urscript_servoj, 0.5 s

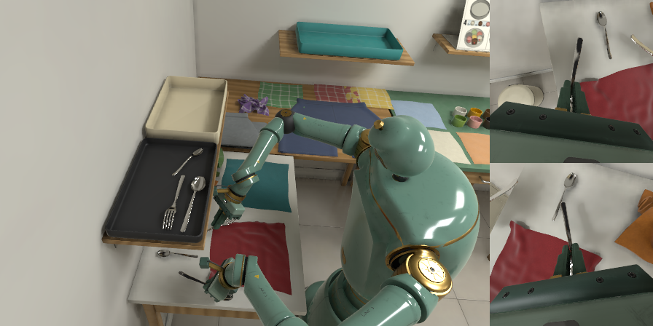R joints 100 31 -101 98 -131 60 24, 602 -67 69, 43 31 -85, 59 -81 0, 6. L joints 108 42 -111 105 79 -57 66, 599 159 71, 49 -21 -85, -41 -91 0, 6. Torso joints 245. Base. Camera 519 647 1028, 0 -74 -68, -100 -5 5
servoj([1.7390, 0.5480, -1.7630, 1.7075, -2.2778, 1.0539, 0.4154]) # right
rq_move(241) # right
servoj([1.8777, 0.7389, -1.9418, 1.8337, 1.3751, -0.9979, 1.1605]) # left
rq_move(241) # left
set_torso([0.245])
set_base([0.000, 0.000, 0.0000])

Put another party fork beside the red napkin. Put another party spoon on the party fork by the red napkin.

servoj([1.7531, 0.6063, -1.7885, 1.8193, -2.1177, 0.9589, 0.1438]) # right
servoj([1.8799, 0.8889, -1.9371, 1.9403, 1.5436, -0.8733, 0.6145]) # left
